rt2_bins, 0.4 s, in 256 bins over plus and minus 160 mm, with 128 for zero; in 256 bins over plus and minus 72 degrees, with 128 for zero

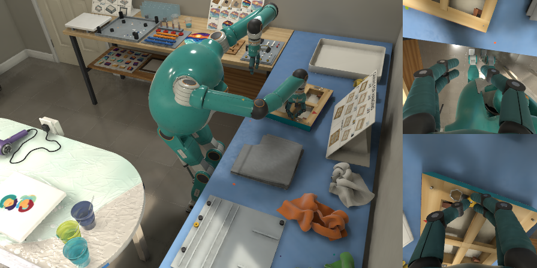R 538 49 863, 0 -2 -100, -99 -15 0, 3, tips 0 -8 144, 12 9 147, -12 14 146. L 293 137 1052, 0 1 -100, -1 -100 -1, 40, tips 0 29 146, 12 -28 147, -12 -28 147. Base. Camera 628 -1413 2027, -29 68 -67, 94 34 -7

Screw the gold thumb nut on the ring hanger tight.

0 127 127 127 128 127 47 255 128 129 127 128 127 127 128 126 127 128 128 128 128 128 128 173 128 128 128 128 128 128 128 128 128 128 128 128
